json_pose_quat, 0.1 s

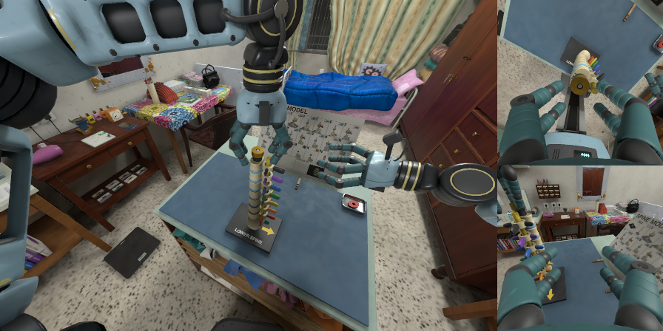R 475 -162 301, 52 81 -27, 84 -54 0, 62, tips 19 -39 131, 19 39 131, -19 39 131, -19 -39 131. L 409 16 363, 0 0 -100, 16 -99 0, 44, tips 19 30 131, 19 -30 131, -19 -30 131, -19 29 131. Base. Camera 136 7 583, 73 8 -68, 11 -99 0
{"right": {"position": [0.475, -0.162, 0.301], "rotation": [0.290, -0.699, -0.383, -0.530], "gripper": 0.062, "thumb": [0.019, -0.039, 0.131], "index": [0.019, 0.039, 0.131], "middle": [-0.019, 0.039, 0.131], "ring": [-0.019, -0.039, 0.131]}, "left": {"position": [0.409, 0.016, 0.363], "rotation": [0.001, 0.997, 0.079, -0.001], "gripper": 0.044, "thumb": [0.019, 0.030, 0.131], "index": [0.019, -0.030, 0.131], "middle": [-0.019, -0.030, 0.131], "ring": [-0.019, 0.029, 0.131]}, "base": [0.000, 0.000, 0.000]}

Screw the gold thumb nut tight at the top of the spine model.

{"right": {"ring": [-0.019, -0.038, 0.131]}, "left": {"position": [0.414, 0.005, 0.364], "rotation": [0.001, 0.917, 0.399, -0.001], "index": [0.019, -0.030, 0.132], "ring": [-0.019, 0.029, 0.130]}}
